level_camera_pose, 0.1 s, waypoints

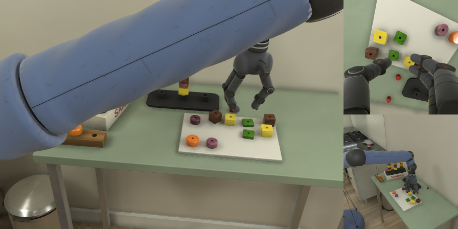R 229 582 935, -4 100 0, -99 -4 -17, 41, tips 0 -33 177, 15 31 178, -15 31 178. Base. Camera 674, 1 56 83, 100 -1 0
R557645484496600500401496483041t500500500i500500500m500500500 B500500500

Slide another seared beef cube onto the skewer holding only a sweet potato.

R576647486497600500400497499041
